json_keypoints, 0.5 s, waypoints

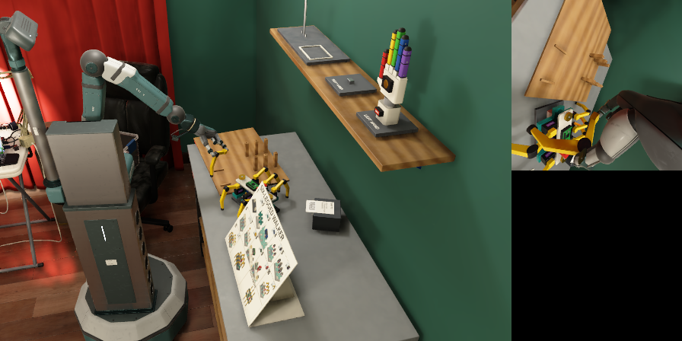R 34 -490 233, -58 -53 -62, 77 -60 -21, 51, tips 16 2 125, 15 90 126, 7 45 63. Base. Camera -1552 -529 1258, 81 -6 -58, -7 -100 0
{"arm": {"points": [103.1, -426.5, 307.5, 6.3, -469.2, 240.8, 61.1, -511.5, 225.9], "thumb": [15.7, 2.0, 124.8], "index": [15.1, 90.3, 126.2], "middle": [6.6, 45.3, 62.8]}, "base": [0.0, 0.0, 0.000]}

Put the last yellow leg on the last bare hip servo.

{"arm": {"points": [13.9, -477.8, 301.8, -84.4, -507.6, 233.7, -47.5, -548.7, 221.8], "thumb": [15.7, 20.0, 124.8], "index": [16.0, 73.3, 126.2], "middle": [6.6, 44.3, 63.6]}, "base": [-0.1, 0.0, 0.000]}
